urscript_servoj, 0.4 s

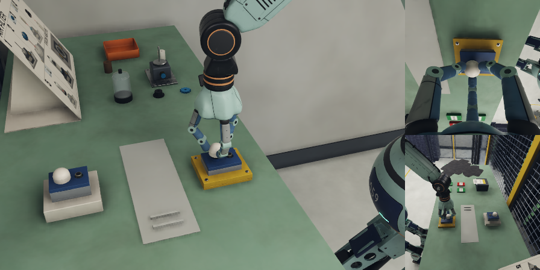R joints 4 16 108 1 46 -166, 439 -30 71, 1 0 -100, -95 31 -1, 26, tips 0 -22 146, 19 10 146, -17 10 146. Torso joints 245. Base. Camera 552 716 620, -9 -82 -57, -99 12 -1
servoj([0.0655, 0.2755, 1.8913, 0.0124, 0.8043, -2.8965])
rq_move(208)
set_thumb([0.000, -0.022, 0.146])
set_index([0.019, 0.010, 0.146])
set_middle([-0.017, 0.010, 0.146])
set_torso([0.245])
set_base([0.000, 0.000, 0.0000])

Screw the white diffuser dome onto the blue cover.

servoj([0.0660, 0.2804, 1.8894, 0.0139, 0.8027, -2.8962])
rq_move(236)
set_thumb([0.000, -0.016, 0.144])
set_index([0.013, 0.006, 0.143])
set_middle([-0.010, 0.005, 0.143])
